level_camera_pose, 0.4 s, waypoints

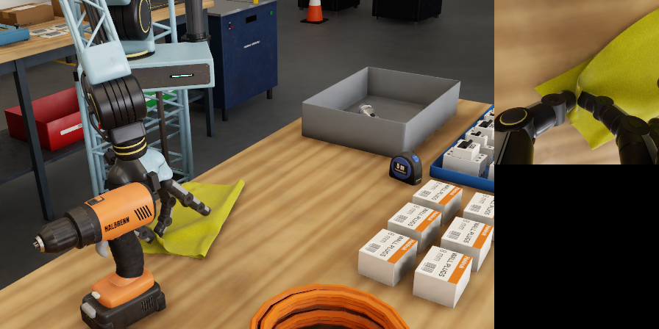R -205 608 987, 10 99 9, 75 -14 65, 0, tips 0 -13 176, 30 103 172, 0 10 178, -30 107 171. Camera 641, -1 43 90, 100 3 0
R449652497510599509575486565000t500500500i500500500m500500500r500500500

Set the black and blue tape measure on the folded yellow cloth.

R449652497510599509575486565042t500479500i500520487m500522500r500518486
